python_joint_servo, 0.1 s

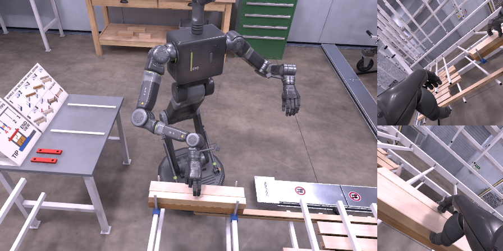R joints 33 32 -44 89 0 -73 71, 567 -265 178, 20 -7 -98, 86 -47 21, 60, tips 15 8 124, 23 83 126, 6 83 125, -10 41 64, -21 39 59. L joints 1 48 12 123 63 -63 -7, 432 314 349, 31 -14 -94, -84 41 -34, 60, tips 15 -9 124, 21 -84 125, 4 -84 125, -12 -85 122, -27 -87 109. Torso joints 389. Base. Camera 1255 -661 1261, -67 33 -66, 43 90 2
right.servo_j([0.583, 0.553, -0.776, 1.553, -0.005, -1.269, 1.231])
right.gripper.move(0.060)
right.move_thumb(0.015, 0.008, 0.124)
right.move_index(0.023, 0.083, 0.126)
right.move_middle(0.006, 0.083, 0.125)
right.move_ring(-0.010, 0.041, 0.064)
right.move_little(-0.021, 0.039, 0.059)
left.servo_j([0.014, 0.844, 0.205, 2.144, 1.094, -1.102, -0.114])
left.gripper.move(0.060)
left.move_thumb(0.015, -0.009, 0.124)
left.move_index(0.021, -0.084, 0.125)
left.move_middle(0.004, -0.084, 0.125)
left.move_ring(-0.012, -0.085, 0.122)
left.move_little(-0.027, -0.087, 0.109)
torso.move(0.389)
base.move(0.000, 0.000, 0.000)

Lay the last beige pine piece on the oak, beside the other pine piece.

right.servo_j([0.548, 0.553, -0.793, 1.566, -0.118, -1.239, 1.291])
right.gripper.move(0.056)
right.move_thumb(0.015, 0.011, 0.124)
right.move_ring(-0.010, 0.041, 0.065)
right.move_little(-0.021, 0.039, 0.058)
left.servo_j([0.013, 0.844, 0.206, 2.145, 1.094, -1.102, -0.114])
